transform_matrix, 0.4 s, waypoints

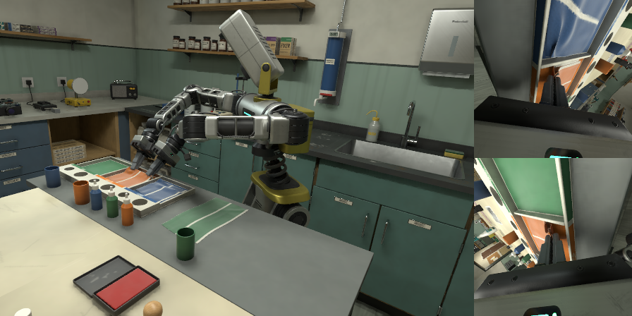R 510 -176 27, 45 54 -71, -58 -43 -69, 3. L 455 -100 28, 66 26 -71, 58 42 70, 2. Base. Camera 531 1008 466, -34 -89 -31, -94 34 7
right matrix: 0.678 -0.581 0.450 0.510 -0.725 -0.427 0.541 -0.176 -0.122 -0.693 -0.711 0.027; gripper: 0.003
left matrix: -0.478 0.581 0.659 0.455 0.869 0.421 0.259 -0.100 -0.127 0.696 -0.706 0.028; gripper: 0.002
base: 0.000 0.000 0.000

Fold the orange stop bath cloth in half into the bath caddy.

right matrix: 0.676 -0.582 0.451 0.509 -0.726 -0.424 0.541 -0.177 -0.124 -0.694 -0.709 0.028; gripper: 0.017
left matrix: -0.486 0.581 0.652 0.454 0.864 0.431 0.261 -0.100 -0.130 0.690 -0.712 0.029; gripper: 0.017
